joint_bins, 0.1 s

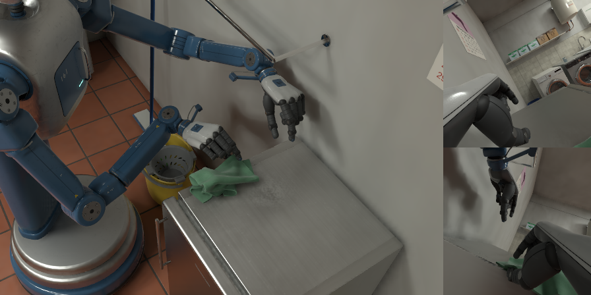R joints 21 2 -61 98 -73 -90 85, 709 48 882, 79 -26 -55, 44 -37 82, 14, tips 22 39 177, 22 88 179, 9 62 105, -14 57 94, -30 56 85. L joints 46 31 -35 94 76 -43 -15, 860 54 1036, 30 -55 -78, -57 56 -61, 44, tips 21 -21 177, 22 -112 178, 9 -62 106, -14 -57 94, -30 -55 84. Torso joints 363. Camera 846 -1044 2176, -11 65 -75, 98 22 4

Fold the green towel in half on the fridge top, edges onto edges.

129 129 126 127 129 127 129 13 128 130 128 128 126 128 128 128 128 128 128 128 128 128 128 128 128 128 128 128 128 128 83 128 128 128 128 128 128 128 128 128 128 128 128 128 128 128 129
